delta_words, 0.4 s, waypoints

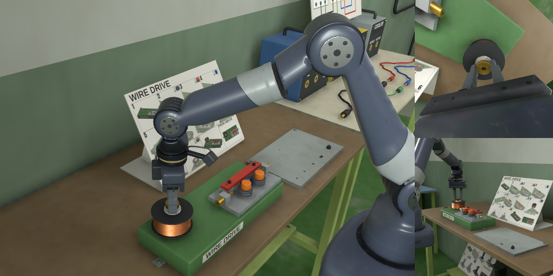R -55 597 735, 0 100 0, 12 0 -99, 30. Base. Camera 719, 2 49 87, 100 -4 0

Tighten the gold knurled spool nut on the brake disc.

R away 1 tipaway 0 open 10 B500500500
